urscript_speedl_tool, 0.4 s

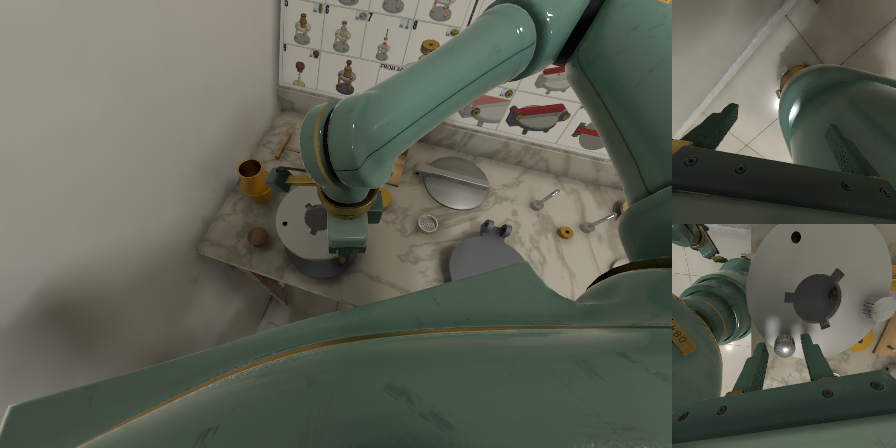R 13 384 164, 0 100 0, -2 0 100, 42. L -240 882 -72, 0 100 0, 97 0 26, 110. Base. Head -15 64. Camera 1351, 0 90 44, 100 0 0

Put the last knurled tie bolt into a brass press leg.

speedl(in_tool([0.000, 0.000, -0.032, 0.00, 0.00, 0.00]), a=5) # right
rq_move(158) # right
speedl(in_tool([0.000, 0.000, 0.000, 0.00, 0.00, 0.00]), a=5) # left
rq_move(0) # left
set_base([0.000, 0.000, 0.000])
set_head([0.00, 0.00])
